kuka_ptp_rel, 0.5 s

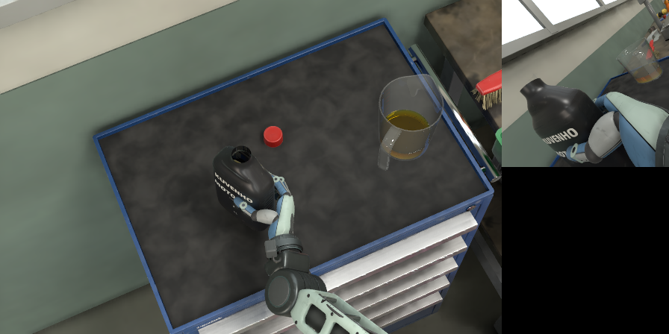R joints 100 -8 31 126 61 -36 41, 403 -620 148, 45 -89 -11, -89 -45 -4, 50, tips 13 8 105, 17 72 105, 3 71 105, -11 72 102, -24 71 92. Camera 560 -18 1521, -11 -42 -90, -92 40 -7

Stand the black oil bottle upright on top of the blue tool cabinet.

PTP_REL {A1 -3.07, A2 1.04, A3 -1.62, A4 4.62, A5 -13.55, A6 -0.70, A7 9.23}
GRIP(35.6)
